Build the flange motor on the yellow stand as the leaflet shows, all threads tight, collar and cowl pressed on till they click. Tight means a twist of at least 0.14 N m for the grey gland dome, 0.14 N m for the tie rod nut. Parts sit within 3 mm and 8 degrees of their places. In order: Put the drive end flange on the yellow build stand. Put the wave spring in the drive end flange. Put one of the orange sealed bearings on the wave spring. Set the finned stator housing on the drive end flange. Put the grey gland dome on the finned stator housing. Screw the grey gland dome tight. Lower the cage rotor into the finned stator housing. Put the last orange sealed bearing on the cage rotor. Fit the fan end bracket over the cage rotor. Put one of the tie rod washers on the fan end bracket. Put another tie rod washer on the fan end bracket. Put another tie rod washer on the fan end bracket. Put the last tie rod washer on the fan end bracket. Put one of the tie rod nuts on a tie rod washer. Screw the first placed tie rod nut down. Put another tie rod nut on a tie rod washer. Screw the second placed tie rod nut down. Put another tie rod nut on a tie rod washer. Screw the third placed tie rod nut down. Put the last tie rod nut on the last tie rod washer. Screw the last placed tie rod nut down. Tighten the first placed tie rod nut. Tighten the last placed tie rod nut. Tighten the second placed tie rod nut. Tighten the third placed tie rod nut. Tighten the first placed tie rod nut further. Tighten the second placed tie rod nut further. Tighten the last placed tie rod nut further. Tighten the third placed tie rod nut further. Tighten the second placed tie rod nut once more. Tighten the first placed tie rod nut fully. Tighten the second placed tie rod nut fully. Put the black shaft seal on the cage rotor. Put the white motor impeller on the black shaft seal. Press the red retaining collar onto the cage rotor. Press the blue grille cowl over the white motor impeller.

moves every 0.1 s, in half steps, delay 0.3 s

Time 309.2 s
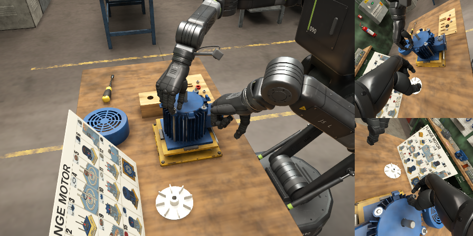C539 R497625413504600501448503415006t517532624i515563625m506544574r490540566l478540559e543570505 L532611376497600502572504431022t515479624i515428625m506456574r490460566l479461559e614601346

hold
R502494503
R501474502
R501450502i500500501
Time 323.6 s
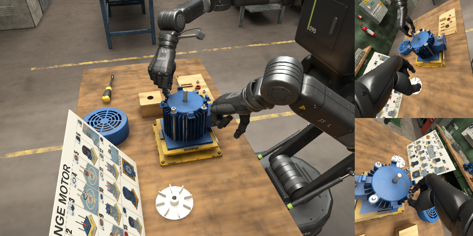C539 R490625437503600502471503404009t516530624i515564626m506544567r490541560l478541553e541572525 L532611376497600502572504431022t515479624i515428625m506456574r490460566l479461559e614601346

R504500502m500500502r500500502l500500502
Rm500500502
Rm500500501l501499501
R507496500
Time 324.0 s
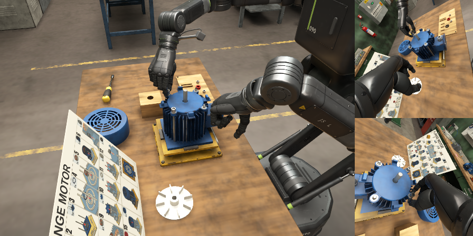C539 R490625438503600502471503404008t515530625i515563626m506543572r490541564l478540558e541573525 L532611376497600502572504431022t515479624i515428625m506456574r490460566l479461559e614601346

R518496494
R524498502
R522498522
R510498529
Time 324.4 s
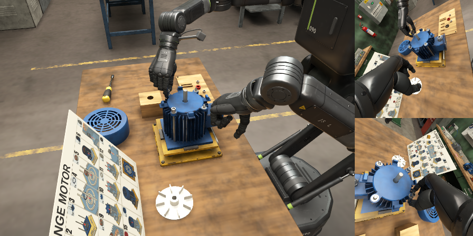C539 R491626438503600502471503404008t515530625i515563626m507543574r490541566l479539559e541573526 L532611376497600502572504431022t515479624i515428625m506456574r490460566l479461559e614601346

R494498517
R482498506
R475498505500500500500
R473498513i499499499
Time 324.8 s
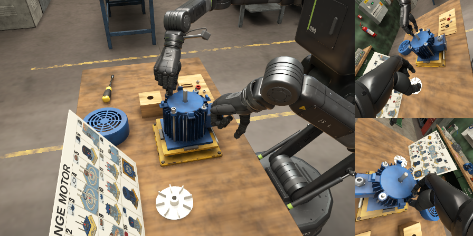C539 R494625440503600502472502404009t515530625i515565626m507543574r490541566l479539560e541573530 L532611376497600502572504431022t515479624i515428625m506456574r490460566l479461559e614601346

R472498523
R473498509
R477498472i500492498
R491494452
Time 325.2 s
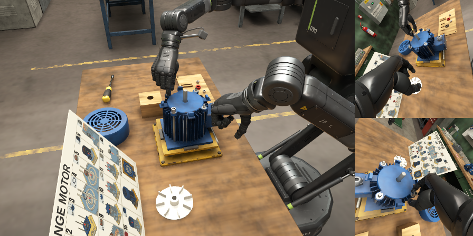C539 R491625440503600501472502404011t515530625i515569626m507543574r490541566l479539560e541574528 L532611376497600503572504431022t515479624i515428625m506456574r490460566l479461559e614601346

R508496470i500499500
R519496493i500501501
R523498500e499492514
R525500495t505503499
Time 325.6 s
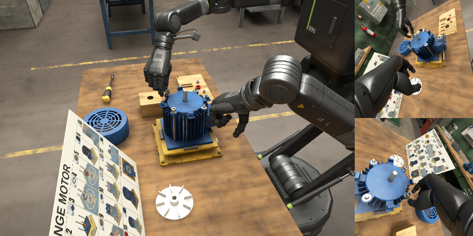C539 R487625435504600502472503404009t514529625i515562625m507543574r490541566l479539560e541574520 L532611377497600502572504431022t515479624i515428625m506456574r490460566l479461559e614601346

R523498487t507504499
R523498503t507506499
R526498538
R516500556
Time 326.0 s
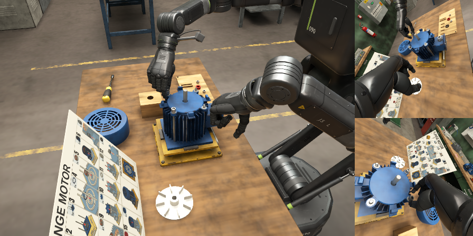C539 R490626435503600502471503404012t511526625i515563626m507543574r490541566l479539560e541573522 L532611377497600502572504431022t515479624i515428625m506456574r490460566l479461559e614601346

R497500534t499500500
R484498512t498499500
R477498504t498498500
R474498511i498501500
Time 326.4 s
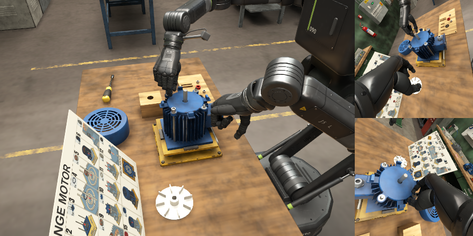C539 R494626440503600501472502404006t517532624i516564626m507543574r490541566l479539560e541573531 L532611376497600502572504431022t515479624i515428625m506456574r490460566l479461559e614601346

R471498521
R468498512
R467500480
R487498457i500493498
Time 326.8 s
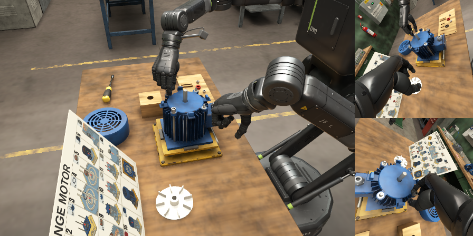C539 R493625440504600501473502404009t516530624i516566626m507543574r490541566l479539560e541574529 L532611376497600503572504431022t515479624i515428625m506456574r490460566l479461559e614601346

R508494470i500498499e500490472
R521492492
R523492500
R520498495t502503500
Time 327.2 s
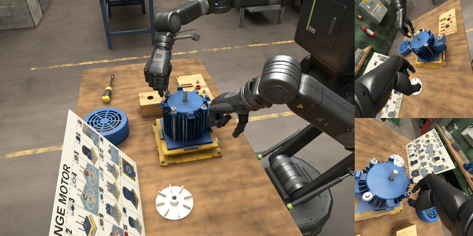C539 R487626436504600502472503404008t515530624i515563625m507543574r490541566l479539560e541573521 L531611377497600502572503430022t515479624i515428625m506456574r490460566l479461559e614601346

R517500486
R519500501t502505500
R522498538
R513496555
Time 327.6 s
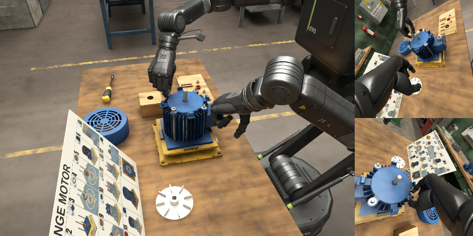C539 R491625435503600501471502404011t514527625i515563625m507543574r490541566l479539560e541572523 L532611377497600502572504431022t515479624i515428625m506456574r490460566l479461559e614601346

R498496536t499500500
R484498509t499499500
R475500505
R473500513t500499500i499500501
